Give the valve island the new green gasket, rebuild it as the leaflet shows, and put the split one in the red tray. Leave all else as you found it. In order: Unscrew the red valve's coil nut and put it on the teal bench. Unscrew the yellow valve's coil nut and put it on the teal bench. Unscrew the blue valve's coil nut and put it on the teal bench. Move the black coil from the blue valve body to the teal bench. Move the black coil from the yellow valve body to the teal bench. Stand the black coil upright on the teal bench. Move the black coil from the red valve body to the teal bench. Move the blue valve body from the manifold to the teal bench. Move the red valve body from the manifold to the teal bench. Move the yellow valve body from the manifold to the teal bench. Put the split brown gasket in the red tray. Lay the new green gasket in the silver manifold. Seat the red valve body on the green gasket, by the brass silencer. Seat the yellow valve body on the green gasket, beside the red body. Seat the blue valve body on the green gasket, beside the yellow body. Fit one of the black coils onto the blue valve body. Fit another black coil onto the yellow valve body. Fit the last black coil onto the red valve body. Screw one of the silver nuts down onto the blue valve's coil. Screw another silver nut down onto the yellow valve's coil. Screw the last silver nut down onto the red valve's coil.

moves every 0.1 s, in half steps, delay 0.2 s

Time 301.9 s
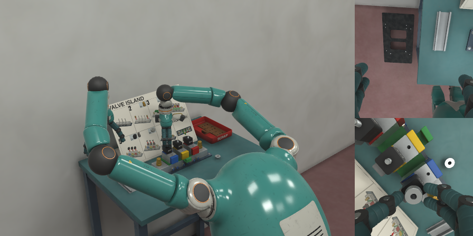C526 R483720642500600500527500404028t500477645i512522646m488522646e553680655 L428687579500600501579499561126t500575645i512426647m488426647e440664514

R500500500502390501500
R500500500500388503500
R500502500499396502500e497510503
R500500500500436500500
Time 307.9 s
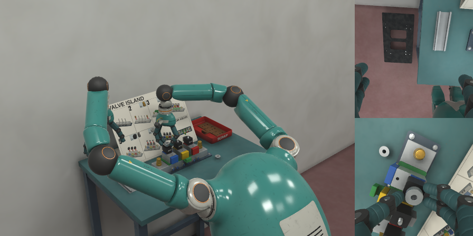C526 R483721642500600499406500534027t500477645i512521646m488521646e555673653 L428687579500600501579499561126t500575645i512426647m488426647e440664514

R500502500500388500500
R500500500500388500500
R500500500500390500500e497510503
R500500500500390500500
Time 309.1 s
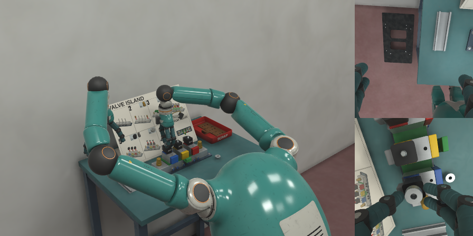C526 R483721642500600501555501416028t500477645i512522646m488522647e553681656 L428686579500600501579499561126t500575645i512426647m488426647e440664514

R500500500502396501500
R500500500502436501500
R500500500500476500500
R500500500
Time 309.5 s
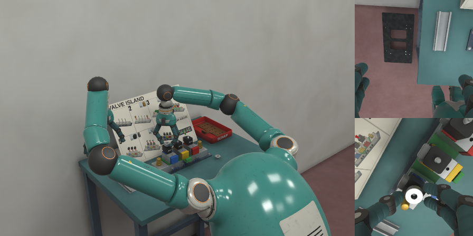C526 R483720642499600500598501481028t500477645i512522646m488522647e553684656 L428687579500600501579499561126t500575645i512426647m488426647e440664514

hold
Rt500504500i500496500m500495500
R500500500500504500500i500495500m500494500
Rt500504500m500494500
R500500500500504500500t500499500i500495500m500495500
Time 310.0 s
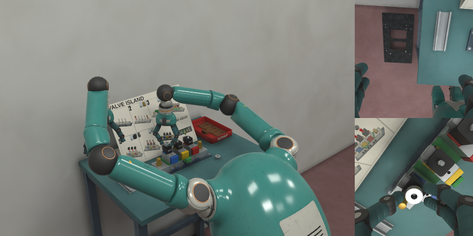C526 R483720642500600500598500482024t500479645i512520647m488520647e552684656 L428687579500600501579499561126t500575645i512426647m488426647e440664514

R500500500500506500500t500504499i500498499m500497499
R500500500500506500500t500510497i500494498m500493497
R500500500500506500500t500516494i500490496m500489495
R500500500500510500500
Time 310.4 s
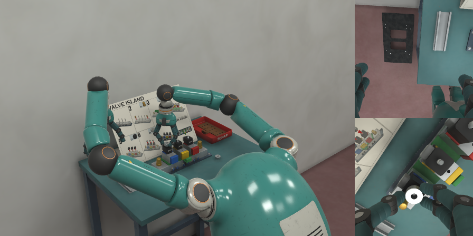C526 R483720642500600500598500479019t500480645i512516646m488516647e552684656 L428687579500600501579499561126t500575645i512426647m488426647e440664514

R500500500500518500500t500516494i500489496m500488496
R500500500500538500500e501492498
R501500498500558500500
R501500498498582499500m500488495
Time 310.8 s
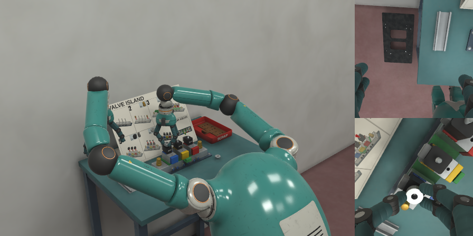C526 R483721642500600500595500467016t500482645i512515646m488515646e553684656 L428687579500600501579499561126t500575645i512426647m488426647e440664514

R500500500498600499500e503488497
R501500498501610498500
R501500498501612498500
R501500498498612499500e503488497
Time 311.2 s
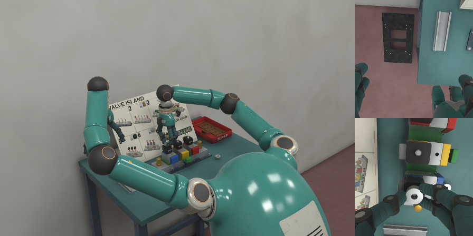C526 R483721642500600500564500423016t500482645i512515646m488515646e553682656 L428687579500600501579499561126t500575645i512426647m488426647e440664514

R500500497498612499500
R500500497500610500500e504484495
R500500497500610500500
R500500497500612500500
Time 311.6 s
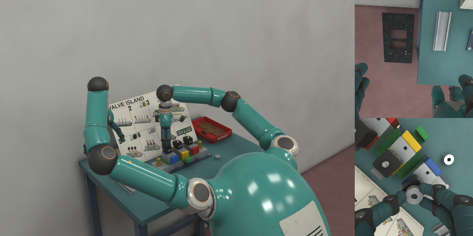C526 R483721642501600500475500403016t500482645i512515646m488515646e554679655 L428687579500600501579499561126t500575645i512426647m488426647e440664514

R498500499500612500500e504486495
R498500499500610500500
R498500499499610502500e504484495
R498500499499612502500
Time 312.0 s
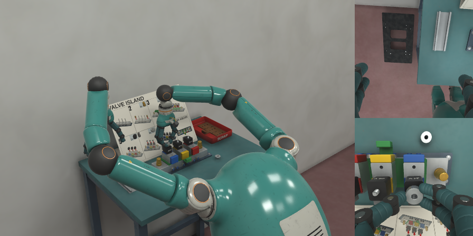C526 R483721642501600501417501444016t500482645i512515646m488515646e554677654 L428687579500600501579499561126t500575645i512426647m488426647e440664514

R498500499498612499500e504484493
R498500499498612499500
R498500499500612500500
R498500499500610500500e505480491
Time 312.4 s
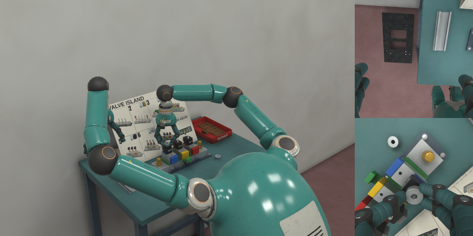C526 R483721642500600500403500524016t500482645i512515646m488515646e555673653 L428687579500600501579499561126t500575645i512426647m488426647e440664514

R498500499500612500500
R498500499500612500500
R498500499500612500500e503480490
R498500499500610500500
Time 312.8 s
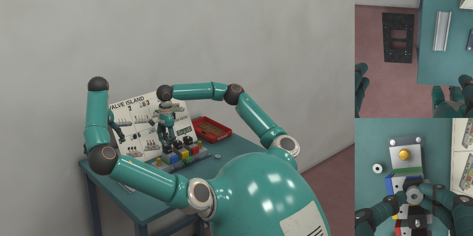C526 R483721642500600500462500592016t500482645i512515646m488515646e556669651 L428687579500600501579499561126t500575645i512426647m488426647e440664514

R498500499501610498500
R500500500500612500500e502478486
R500500500500604500500
R500500500500566500500
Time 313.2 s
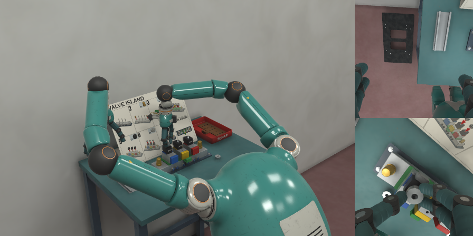C526 R483721642500600500542500591016t500482645i512515646m488515646e557664648 L428687579500600501579499561126t500575645i512426647m488426647e440664514

hold
hold
hold
R500500500500494500500t500508497i500494498m500494498
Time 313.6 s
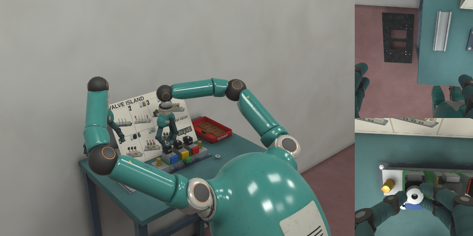C526 R483721642499600500574500567016t500482645i512516646m488515646e557663647 L428687579500600501579499561126t500575645i512426647m488426647e440664514

R500500500500484500500t500499500i500499500m500499500
R500500500500458500500t500498500i500501500m500501500
R500500500500430500500t500498500i500502500m500503500e498510506
R500500500500406500500t500497500i500503500m500504500
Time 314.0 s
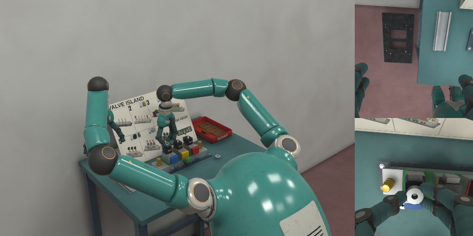C526 R483720642499600500568500574018t500481645i512517646m488516647e557664648 L428687579500600501579499561126t500575645i512426647m488426647e440664514

R500500500500394500500i500503500
R502500501500390500500m500502500e498518511
R499500502500390500500i500502500m500502500
R500500500500390500500m500502500
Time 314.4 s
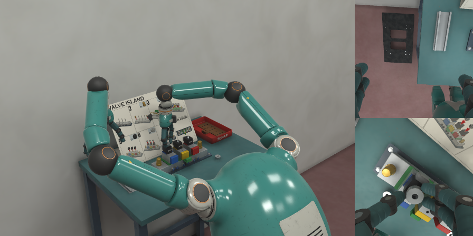C526 R483721642500600500503500600025t500478645i512520647m488520647e556668650 L428687579500600501579499561126t500575645i512426647m488426647e440664514

R500500500499388502500i500501500e498514509
R502500501499388502500
R500500500500388500500
R500500500500390500500e495516506
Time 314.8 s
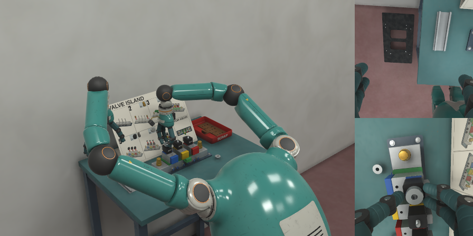C526 R483721642500600500436500577027t500478645i512521647m488521647e556671652 L428687579500600501579499561126t500575645i512426647m488426647e440664514

R500500500502390501500
R500500500502388501500t500499500
R500502500500388500500e496516505
R500500500500388500500
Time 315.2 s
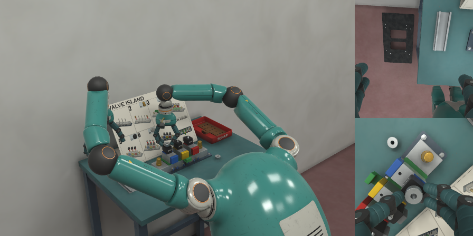C526 R483721642500600500400500494027t500477645i512522647m488522647e555675654 L428687579500600501579499561126t500575645i512426647m488426647e440664514

R500500500500388500500e497510503
R500500500500390500500
R500500500500390500500
R500500500500388500500e497512503
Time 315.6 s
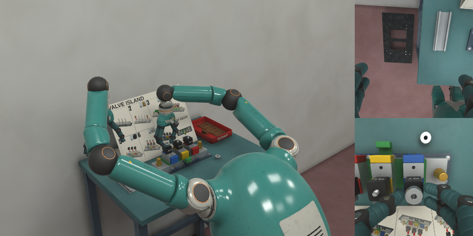C526 R483721642500600500430500428028t500477645i512522647m488522647e554677655 L428687579500600501579499561126t500575645i512426647m488426647e440664514

R500500500502388501500
R502500501502390501500
R500500500500390500500e496512502
R500500500500388500500
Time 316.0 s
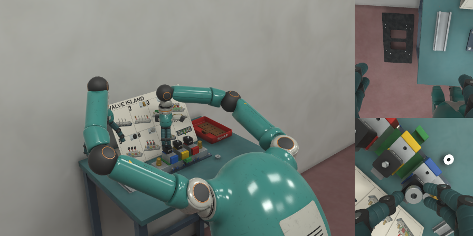C526 R483720642500600500506500400028t500477645i512522647m488522647e554680655 L428687579500600501579499561126t500575645i512426647m488426647e440664514

R500500500500388500500e499508502
R500500500500388500500
R500498500499396502500
R500500500500436500500
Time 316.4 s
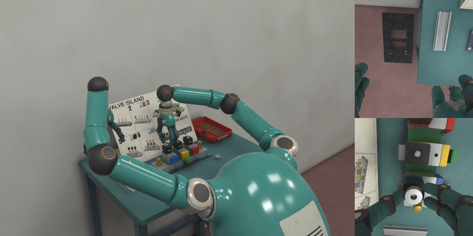C526 R483721642500600500584500446028t500477645i512522647m488522647e553683656 L428687579500600501579499561126t500575645i512426647m488426647e440664514

R500500500502476501500
hold
hold
R500502500500504500500t500504500i500496500m500496500
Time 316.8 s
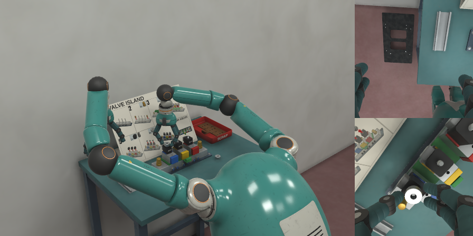C526 R483720642500600500598500483028t500477645i512522647m488522647e552685656 L428687579500600501579499561126t500575645i512426647m488426647e440664514

Rt500505500i500495500m500495500
R500500500498504499500t500505500i500495500m500495500
R500500500498506499500t500499500i500495500m500495500
R500500500500506500500t500504498i500498499m500498499
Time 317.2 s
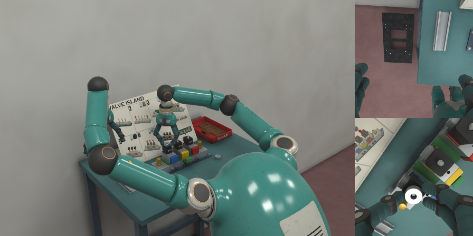C526 R483721642499600500598501481023t500479646i512519647m488519647e553685657 L428687579500600501579499561126t500575645i512426647m488426647e440664514

R502500501500506500500t500510496i500495497m500495497
R500500500500510500500t500516494i500491496m500491496e501492498
R500500500500518500500t500516494i500491496m500490496
R503498500500538500500i500491497
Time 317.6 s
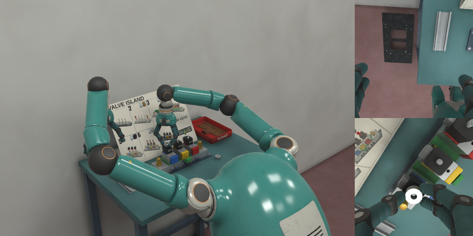C526 R483721642500600500597500476017t500481645i512515646m488515646e553684656 L428687579500600501579499561126t500575645i512426647m488426647e440664514

R503498500500558500500e505478497
R501498498501580498500t500515494e509468492
R501498498500596500500
R501498498500604500500
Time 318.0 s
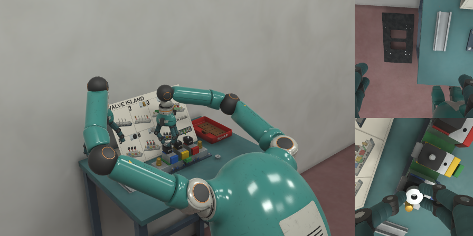C526 R483721642500600500588500452016t500482645i512515645m488515646e553682656 L428687579500600501579499561126t500575645i512426647m488426647e440664514

R501498498498606499500e504484495
R501498498498606499500
R501498498500606500500
R501500498500604500500e504484495
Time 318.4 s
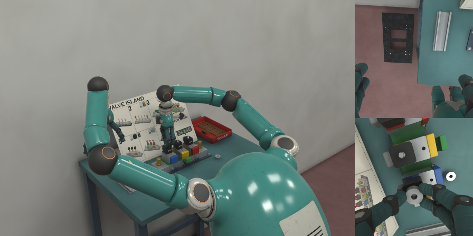C526 R483721642500600500531500405016t500482645i512515646m488515646e554678655 L428687579500600501579499561126t500575645i512426647m488426647e440664514

R501498498500604500500
R501498498498606499500
R500500500498606499500e504484493
R498498499500604500500
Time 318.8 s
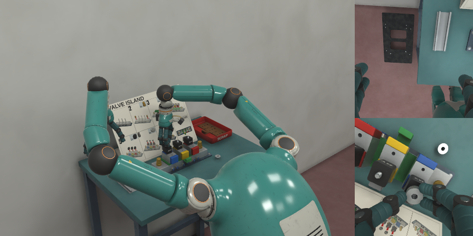C526 R483721642500600500455500411016t500482645i512515646m488515646e555675654 L428687579500600501579499561126t500575645i512426647m488426647e440664514

R500498500500606500500
R500498500500606500500
R500498500500604500500
R500500500500604500500
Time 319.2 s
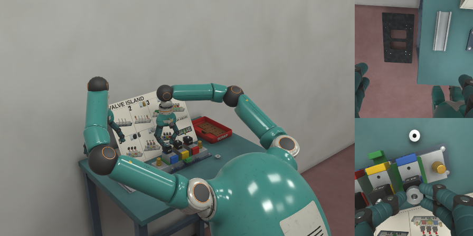C526 R483721642500600500405500469016t500482645i512515646m488515646e556672653 L428687579500600501579499561126t500575645i512426647m488426647e440664514

R500500500498606499500e502482491
R500498500498606499500
R500498500501606498500
R500500500501604498500e500482487
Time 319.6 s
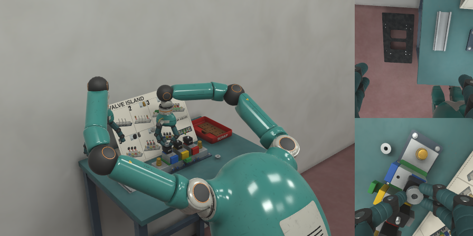C526 R483721642500600499416500554016t500482645i512515646m488515646e556669651 L428686579500600501579499561126t500575645i512426647m488426647e440664514

R500500500500604500500
R500498500500606500500
R502500501500606500500e503480487
R502500501500606500500
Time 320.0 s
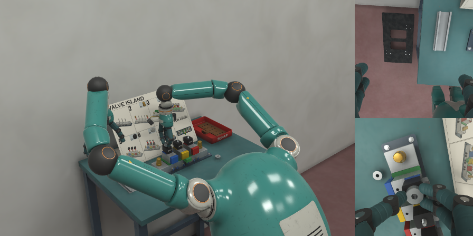C526 R483721642500600500479500598016t500482645i512515646m488515646e557665649 L428687579500600501579499561126t500575645i512426647m488426647e440664514

R502498501500602500500
R502500501498588499500
R502500501500572497500
R502500501501556498500
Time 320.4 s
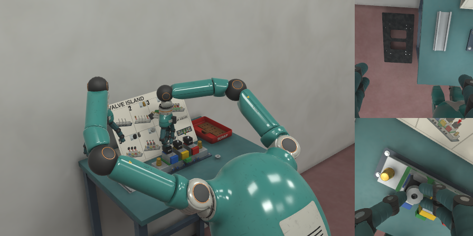C526 R483721642499600500553501585016t500482645i512515646m488515646e557662647 L428687579500600501579499561126t500575645i512426647m488426647e440664514

R502500501500540500500
R502500501500522500500
hold
R502500501500502500500
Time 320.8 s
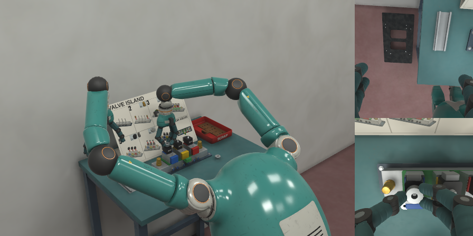C526 R483721642500600500579500562016t500482645i512515646m488515645e557661646 L428687579500600501579499561126t500575645i512426647m488426647e440664514

hold
Rt500511496i500492497m500493498
Rt500504499i500497499m500498499
Rt500499500i500501500m500501500
Rt500498500i500502500m500502500
R500496500t500497499i500503500m500503500
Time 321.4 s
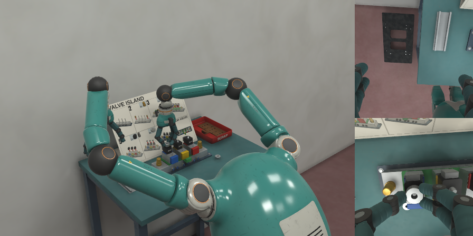C526 R483721642500600500581500559017t500481645i512515646m488515646e557661645 L428687579500600501579499561126t500575645i512426647m488426647e440664514

R501482498t500497500i500504500m500505500
R501466496500496500500t500491500i500511501m500511501
R505466488500472500500
R507476480500442500500t500495500i500508500e502508510
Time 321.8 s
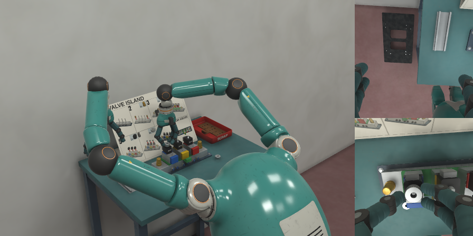C526 R483719642500600500581500559024t500478645i512518646m488518646e557660645 L428687579500600501579499561126t500575645i512426647m488426647e440664514

R508486481500416500500i500504500m500504500e503514515
R508496481500400500500e503514515
R510500477500392500500e502514513
R509502474500390500500e502514513
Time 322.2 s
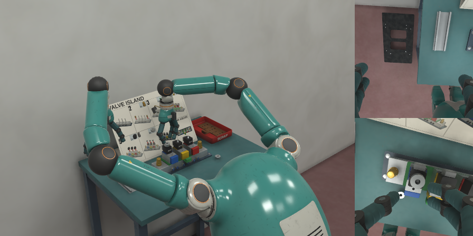C526 R485713638500600500544500590041t500470645i512528646m488528646e558662647 L428687579500600501579499561126t500575645i512426647m488426647e440664514

R509502474500390500500e502516513
R511502472500392500500e501514511
R511502472500392500500e501516511
R509502474499390502500e499516510
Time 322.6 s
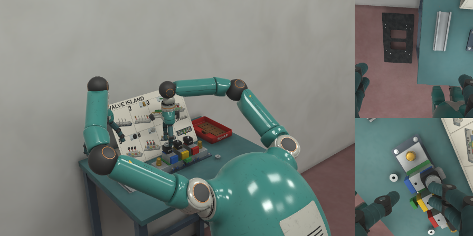C526 R487714632500600500464500593041t500470645i512529647m488529646e558665650 L428687579500600501579499561126t500575645i512426647m488426647e440664514

R511504475500390500500e497518510
R510506477500390500500e499512507
R508508478500392500500e496510505
R507510480500392500500e495516506
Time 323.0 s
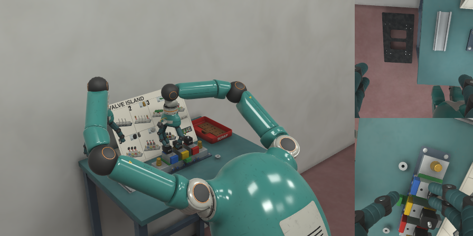C526 R489714627500600500407499537041t500470645i512529647m488529646e558668652 L428686579500600501579499561126t500575645i512426647m488426647e440664514

R507512482500392500500e492522509
R506518484500400500500e494524510
R507540480500434500500
R510562477500470500500
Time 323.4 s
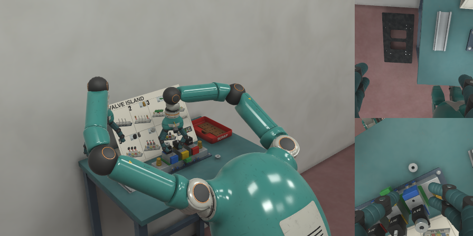C526 R490717622500600500409500459041t500470645i512529647m488529646e557672653 L428686579500600501579499561126t500575645i512426647m488426647e440664514

R507576485
R502578494
R500568500
R500550500e499518507
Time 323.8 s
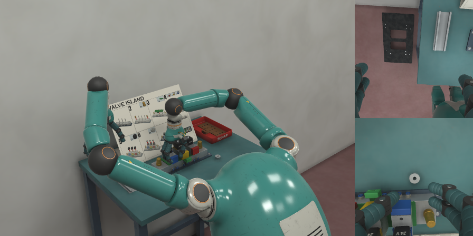C526 R492731619500600500420500440041t500470645i512529647m488529646e556680657 L428687579500600501579499561126t500575645i512426647m488426647e440664514

R500526500
hold
hold
hold
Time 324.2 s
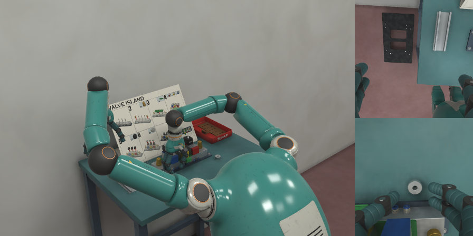C526 R492740619500600500420500440041t500470645i512529647m488529646e555682658 L428687579500600501579499561126t500575645i512426647m488426647e440664514

R500510500t500504500i500495500m500495500
R499522502
R499530502t500504500i500495500
R500532500t500504500i500495500m500495500
R500530500t500504500i500495500
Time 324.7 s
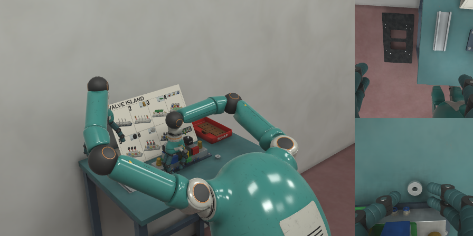C526 R492743619500600500420500440034t500474645i512525647m488525646e555685658 L428687579500600501579499561126t500575645i512426647m488426647e440664514

R500524500t500504500i500495500m500496500
R500512500t500504500i500495500m500496500
Rt500504500i500495500m500496500
R500500500t500504500i500495500m500496500
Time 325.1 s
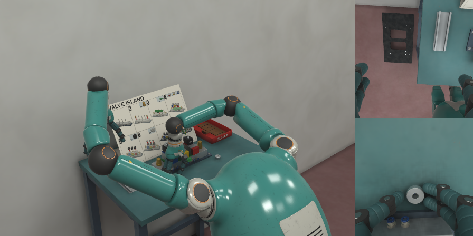C526 R492748619500600500420500440025t500478645i512519647m488521646e554687659 L428687579500600501579499561126t500575645i512426647m488426647e440664514

Rt500504500i500495500m500496500
Rt500500501i500499500m500500501
Rt500506498i500495498m500496499
Rt500512495i500491496m500491497
Rt500517493i500487495m500488495
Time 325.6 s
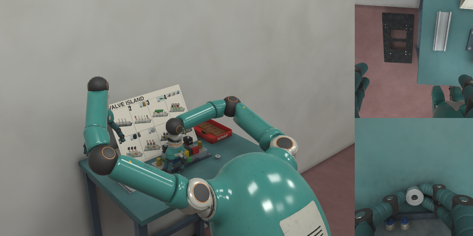C526 R492748619500600500420500440019t500481646i512516647m488518647e554687659 L428687579500600501579499561126t500575645i512426647m488426647e440664514

Rt500515493i500488495
Rt500516493i500487495m500488495
R500498500t500515494
R500488500
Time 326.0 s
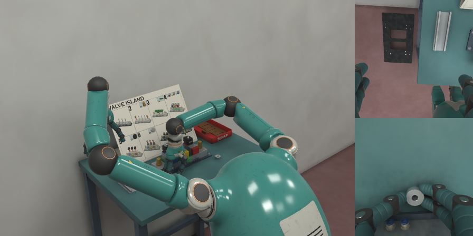C526 R492749619500600500420500440016t500483645i512515646m488516646e554687659 L428687579500600501579499561126t500575645i512426647m488426647e440664514

R500474500
R500456500
R500444500
R500438500e506464490
